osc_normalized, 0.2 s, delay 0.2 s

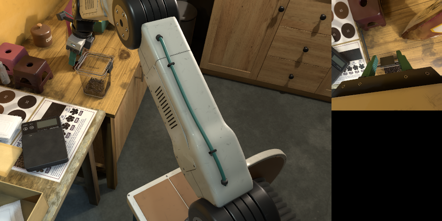R 257 -837 823, 21 -21 -96, -71 -71 0, 53. Camera 507 71 1583, -40 -52 -75, -85 52 9

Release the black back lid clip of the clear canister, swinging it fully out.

[-0.005, 0.017, -0.005, -0.035, -0.022, -0.014, 0.04]
